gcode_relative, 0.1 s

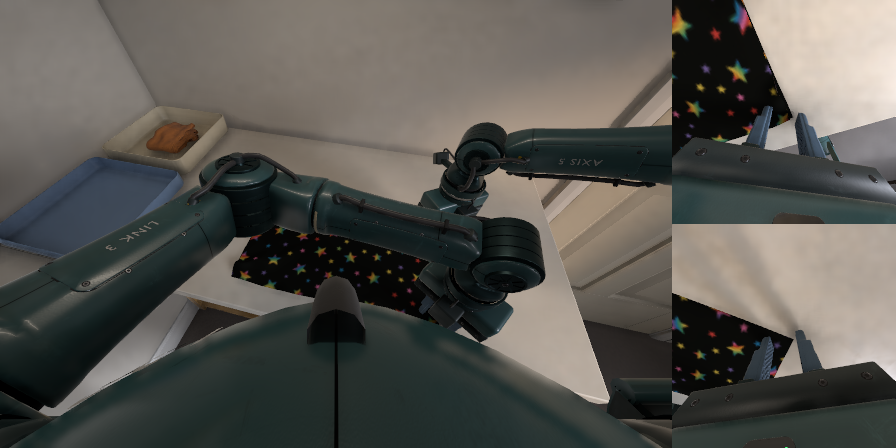R 424 -209 816, -1 3 -100, 36 -93 -3, 33. L 249 -170 818, 3 2 -100, -75 -66 -3, 34. Base. Head 0 52. Camera 105 0 1251, 62 0 -78, 0 -100 0

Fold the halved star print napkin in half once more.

T1 G91 G1 X0.0 Y0.0 Z-1.7
T2 G91 G1 X0.0 Y0.5 Z-1.7
